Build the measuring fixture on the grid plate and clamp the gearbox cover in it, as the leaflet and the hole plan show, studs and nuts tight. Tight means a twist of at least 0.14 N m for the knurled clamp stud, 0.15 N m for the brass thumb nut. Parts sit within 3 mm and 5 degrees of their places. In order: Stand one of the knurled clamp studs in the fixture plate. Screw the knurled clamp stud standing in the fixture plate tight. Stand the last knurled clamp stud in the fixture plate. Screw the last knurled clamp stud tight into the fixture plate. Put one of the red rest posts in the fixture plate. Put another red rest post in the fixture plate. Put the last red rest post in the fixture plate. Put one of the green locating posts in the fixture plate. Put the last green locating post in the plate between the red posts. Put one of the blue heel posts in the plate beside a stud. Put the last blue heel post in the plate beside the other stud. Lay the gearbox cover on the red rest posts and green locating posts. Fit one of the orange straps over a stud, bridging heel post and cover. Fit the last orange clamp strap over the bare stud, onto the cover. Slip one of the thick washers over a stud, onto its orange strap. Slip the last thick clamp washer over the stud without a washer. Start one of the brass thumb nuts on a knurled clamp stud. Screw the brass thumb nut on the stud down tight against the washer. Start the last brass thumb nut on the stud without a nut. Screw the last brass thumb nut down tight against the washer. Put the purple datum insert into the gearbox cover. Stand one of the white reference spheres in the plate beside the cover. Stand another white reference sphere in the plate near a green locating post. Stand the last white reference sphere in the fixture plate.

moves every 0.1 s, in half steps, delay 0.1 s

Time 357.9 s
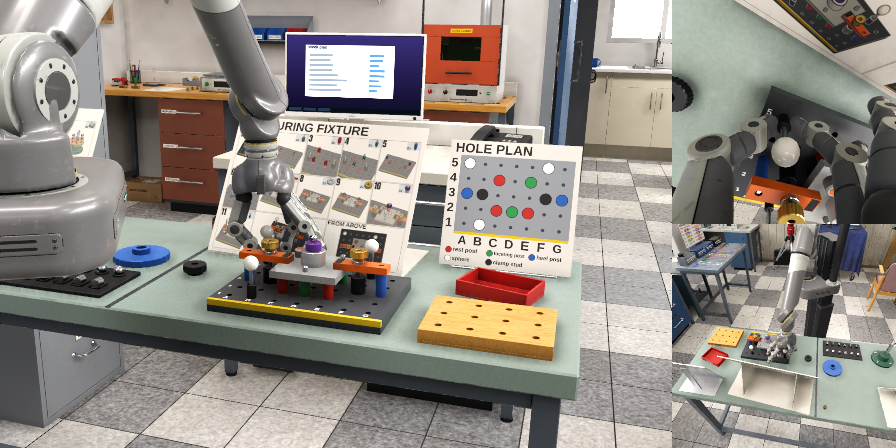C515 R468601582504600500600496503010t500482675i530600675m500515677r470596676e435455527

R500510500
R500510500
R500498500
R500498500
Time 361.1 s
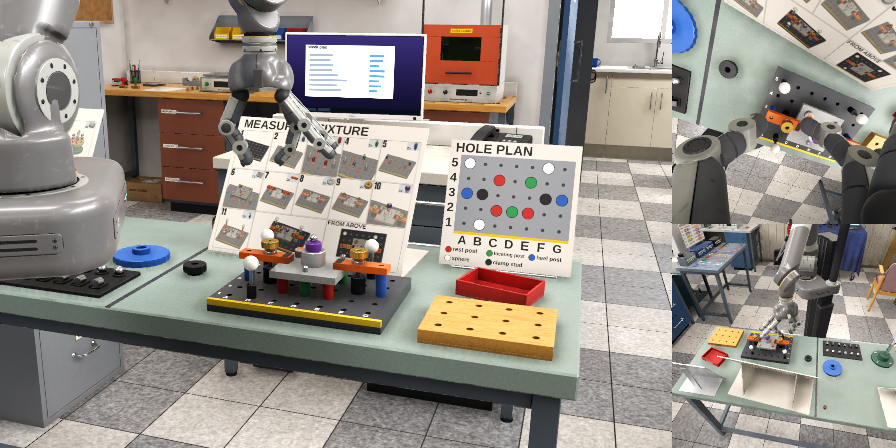C515 R466550577502600501600498503037t500469676i530623658m500529678r470618663e426431498

R478474427r500504497
R483490444r500503497
R488498466
R496502486
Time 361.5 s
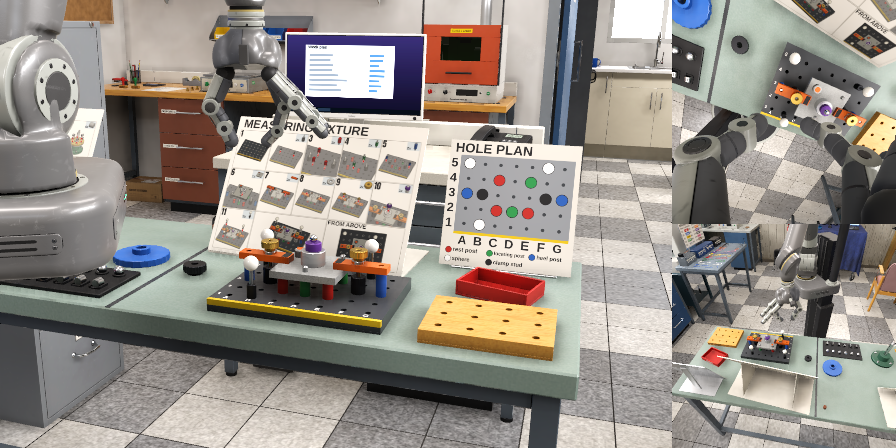C515 R462544564501600501600499503037t500469676i530625657m500529678r470624658e423426487

hold
R500500500
hold
hold
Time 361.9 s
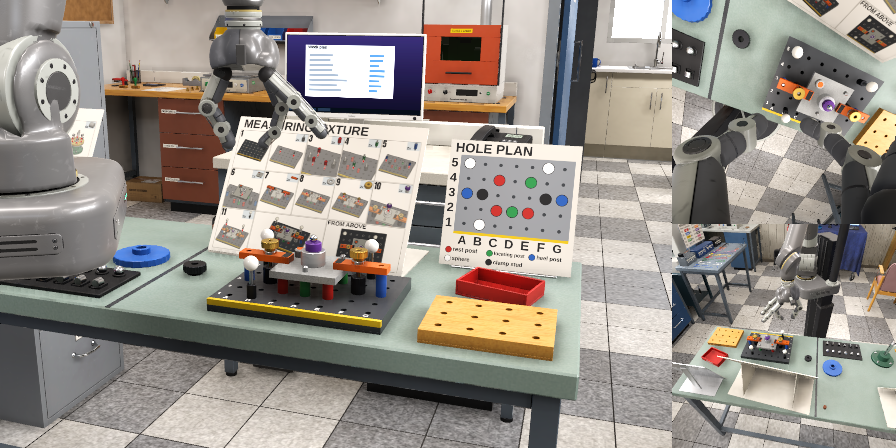C515 R462545563501600500600499503037t500469676i530625657m500529678r470625657e423426487

hold
hold
R499500502
hold
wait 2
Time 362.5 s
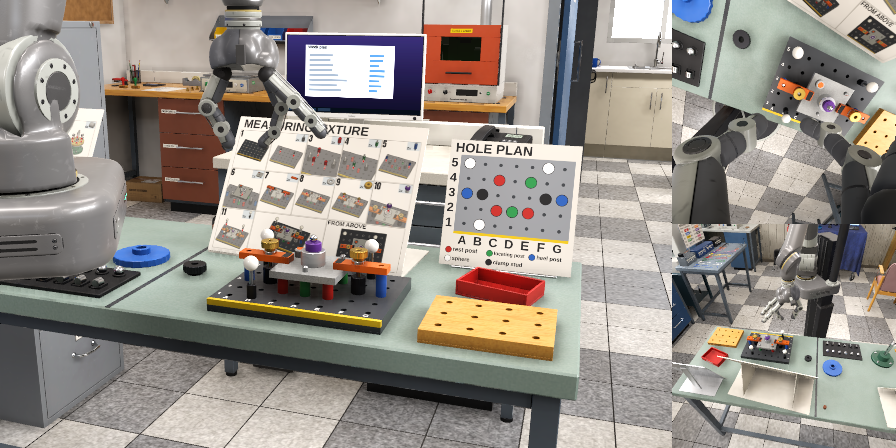C515 R462545563500600500600500503037t500469676i530625657m500529678r470625657e423426487

hold
hold
hold
hold
